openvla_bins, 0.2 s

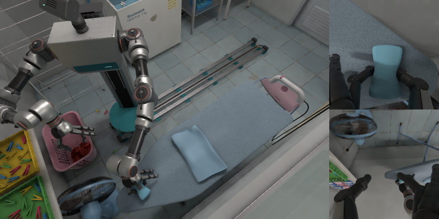R -447 178 918, 36 75 55, 80 -55 24, 60, tips 0 -40 145, 23 102 129, 0 38 147, -23 99 132. L -122 409 943, 37 70 61, -72 63 -29, 17, tips 0 24 142, 23 -98 133, 0 -11 141, -23 -98 133. Base. Camera 1913, -7 -47 -88

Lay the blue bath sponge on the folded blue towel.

128 128 128 128 128 128 122 128 128 128 128 128 128 128 128 128 128 128 128 128 128 128 128 128 128 8 128 131 130 128 131 131 128 121 133 128 131 131 128 128 128
